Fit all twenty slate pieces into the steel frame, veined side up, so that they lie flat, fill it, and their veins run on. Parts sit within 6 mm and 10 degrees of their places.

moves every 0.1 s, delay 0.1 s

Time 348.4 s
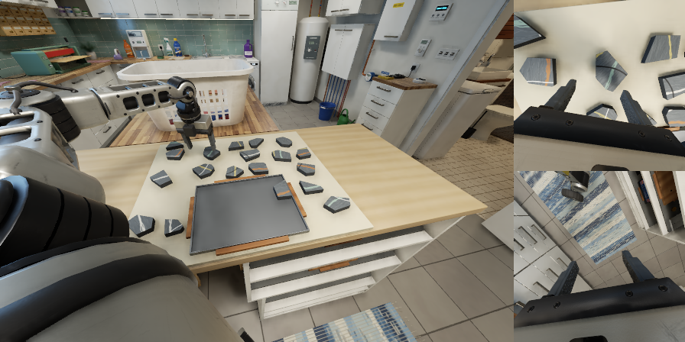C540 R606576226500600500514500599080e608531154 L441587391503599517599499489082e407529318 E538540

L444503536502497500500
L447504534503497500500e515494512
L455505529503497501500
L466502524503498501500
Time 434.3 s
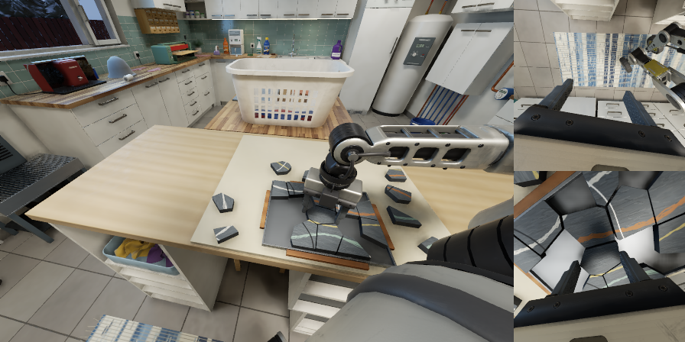C540 R542594317501600501591500458076e611532298 L396576239500600501594500465092e385531168 E471540

R500500499
hold
hold
hold
R500492501
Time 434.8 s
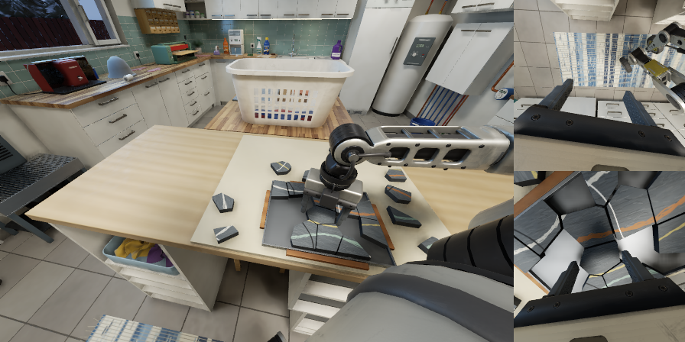C540 R542594317501600501591500458079e611532298 L396576239500600501594500465092e385531168 E471540

R500485502500500500489
R501484502500499500500
R503487505500495500500
R508491516500484500500
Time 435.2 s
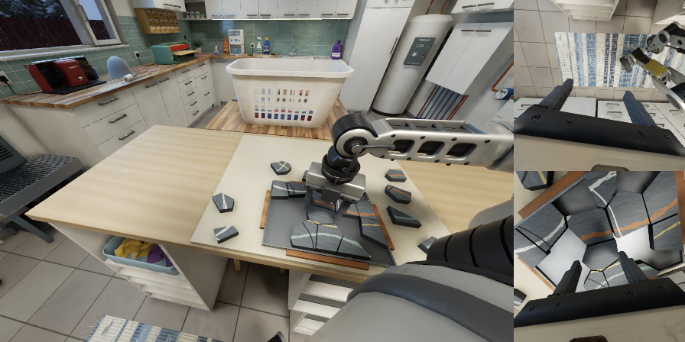C540 R542589318500600501591500458068e611532298 L396576239500600501594500465092e385531168 E471540

R514495529500472500500
R519498540499462500500
R522500546500455500500
R524500549500452500500
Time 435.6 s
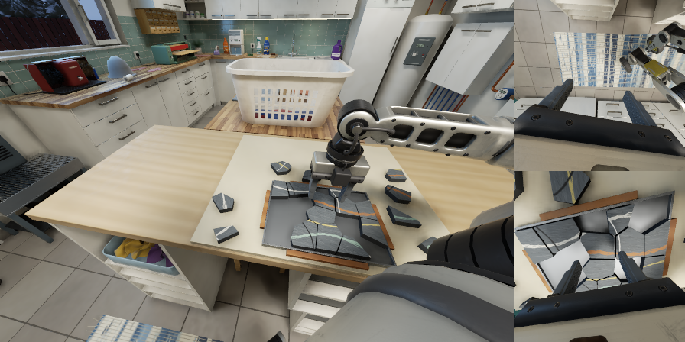C540 R548587331500600500600500502068e611532297 L396576239500600501594500465092e385531168 E471540

R525500550501450500500
R524500551501450500500
R524500552501450499500
R524500552501450499500
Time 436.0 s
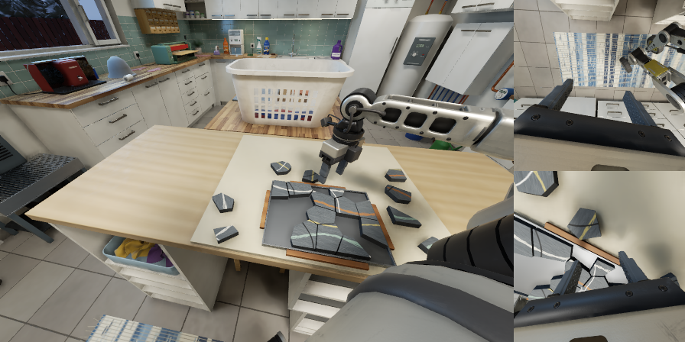C540 R558587353499600500574501567068e608530302 L396576239500600501594500465092e385531168 E471540

R524500551500450500500e483491521 Le500500501
R524501551500450500500
R524500551501451500500
R523504548501453500500
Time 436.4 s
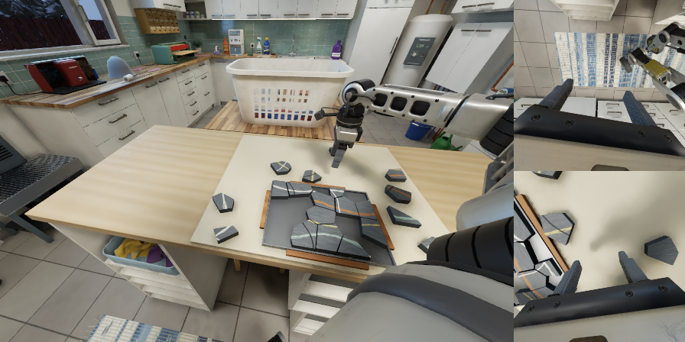C540 R569587374499600499510501599068e599527312 L396576239500600501594500465092e385531168 E471540

R521505546501456500500
R519505541501460499500
R516505535501466499500
R511505525501476500500
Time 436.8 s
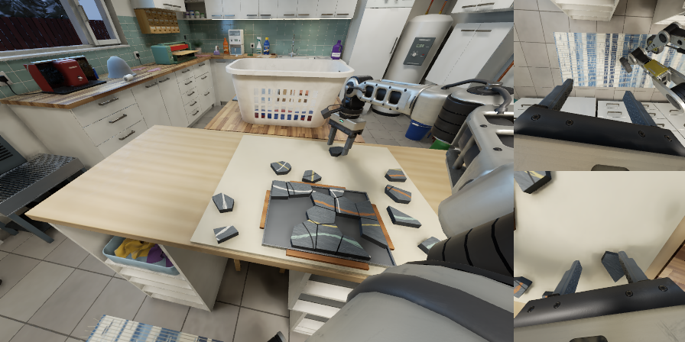C540 R577589393500600499451501587068e584528323 L396576239500600501594500465092e385531168 E471540

R505504514501487500500
R502502506501494499500
hold
hold
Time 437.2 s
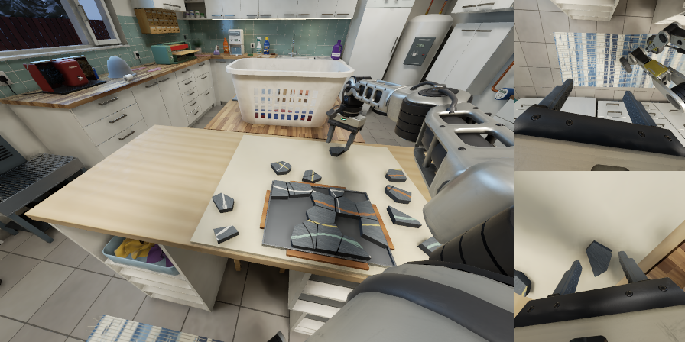C540 R579590398500600500436500577068e578530326 L396576239500600501594500465092e385531168 E471540

hold
hold
R500505502
R501509503501501500500
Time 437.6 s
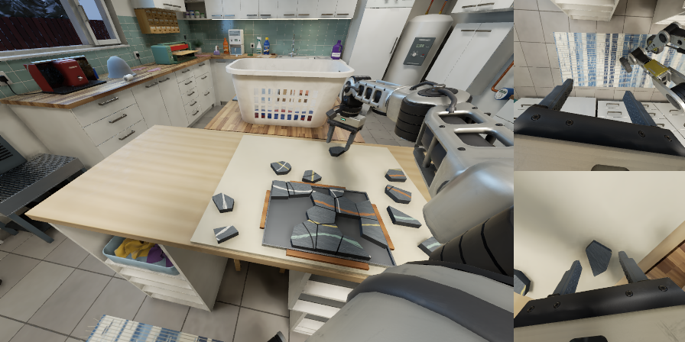C540 R579590398500600500436500577068e577530326 L396576239500600501594500465092e385531168 E471540

R500512502
R501512500500500500494
R500509500
R499505500
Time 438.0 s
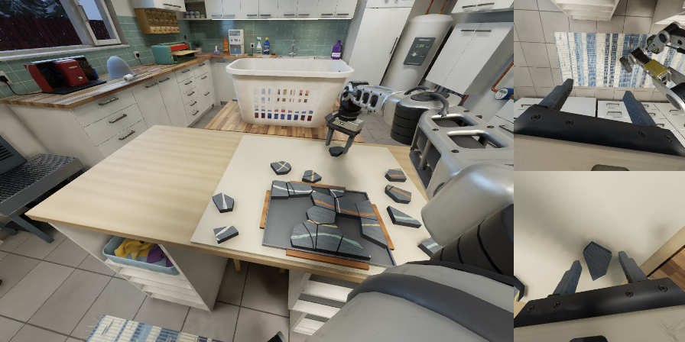C540 R580595399500600500437500577062e576532327 L396576239500600501594500465092e385531168 E471540

R500502500
hold
hold
R500500500500500500496
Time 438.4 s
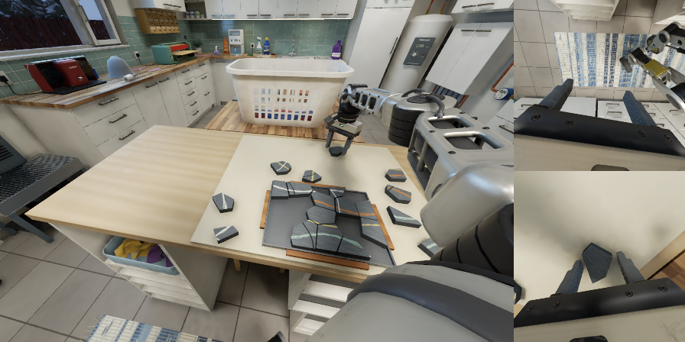C540 R580596399500600500437500577062e576533327 L396576239500600501594500465092e385531168 E471540

hold
R500500500500500500480
hold
hold
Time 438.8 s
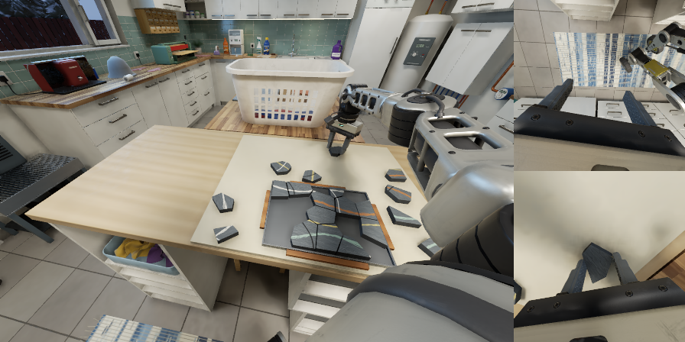C540 R580596399500600500437500577049e576533327 L396576239500600501594500465092e385531168 E471540

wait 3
R500492500
R499484499500501500500
R494481492500504500500
R487484484500508500500
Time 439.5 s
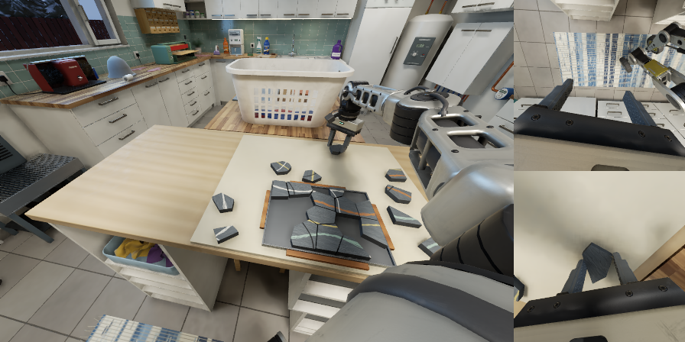C540 R579592398500600500438500578049e580530325 L396576239500600501594500465092e385531168 E471540

R480490474500513500500
R474495467500516500500e533493478
R470498461500518501500e529496480
R463499453499523501500e526498478
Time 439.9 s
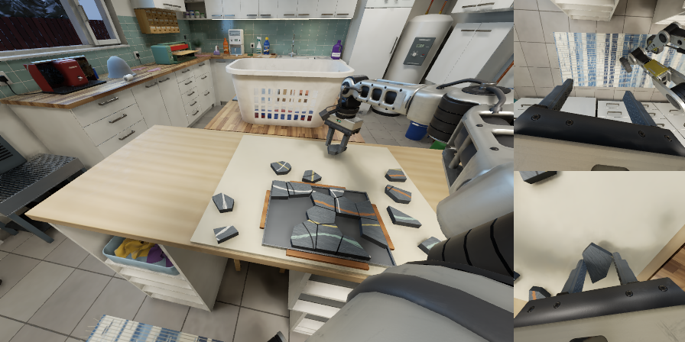C540 R570588387501600501454499589049e594527316 L396576239500600501594500465092e385531168 E471540

R458499446499527501500
R455499443499528500500
R454500443499528500500
R454500443499528501500
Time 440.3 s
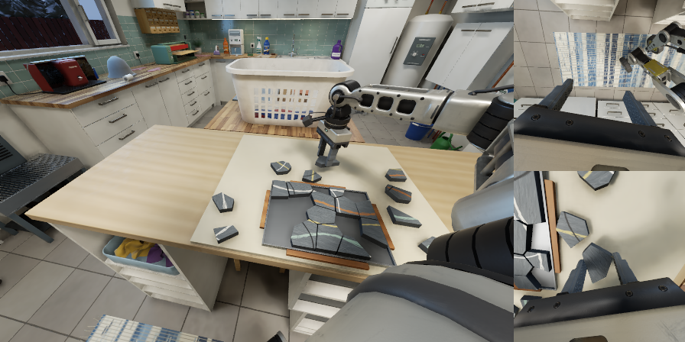C540 R555588367501600501486499599049e600527311 L396575239500600501594500465092e385531168 E471540

R455500442499528501500
R455500442499528501500
R454501442499528500500e487494513
R455502444499528500500e479491519
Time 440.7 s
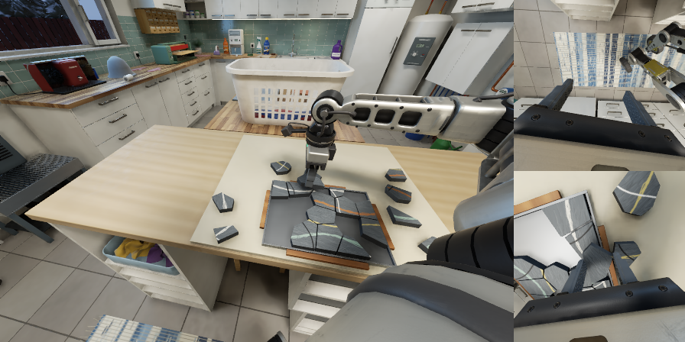C540 R534588339500600501531499595049e599527312 L396575239500600501594500465092e385531168 E471540

R458502447499527500500e474490522
R465502455499522501500e474492520
R472502465499517501500
R483502479499511500500
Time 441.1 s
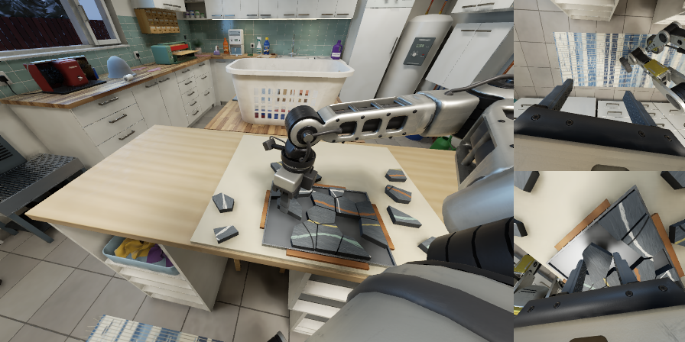C540 R519588319500600501562499578049e589523320 L396576239500600501594500465092e385531168 E471540

R491501490499505500500
hold
R499500499
hold
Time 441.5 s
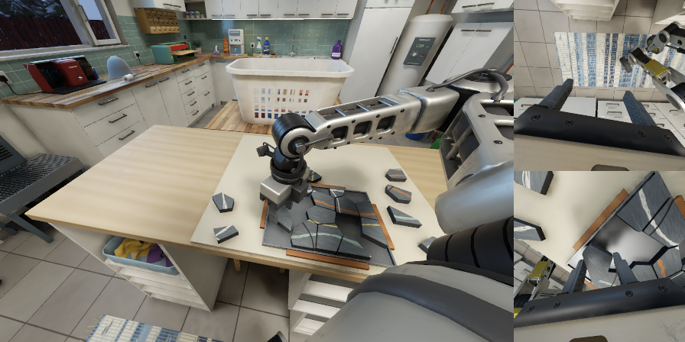C540 R515589314500600500568500573049e586523321 L396575239500600501594500465092e385531168 E471540

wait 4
R501502500
R502504500
R502509500
R501513499
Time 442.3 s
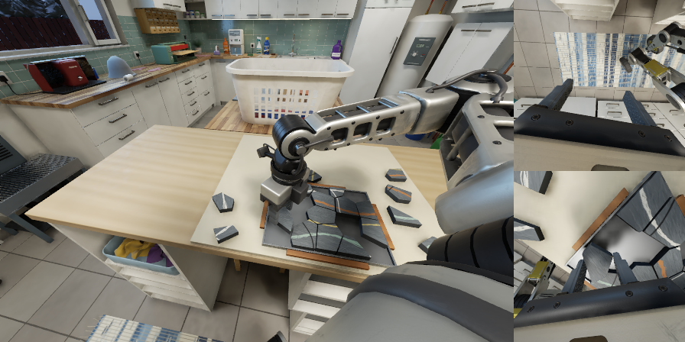C540 R515590315500600500568500574049e586523321 L396575239500600501594500465092e385531168 E471540

R500511499501501500500
R499506500
R500503500500500500500
R500501500500500500514
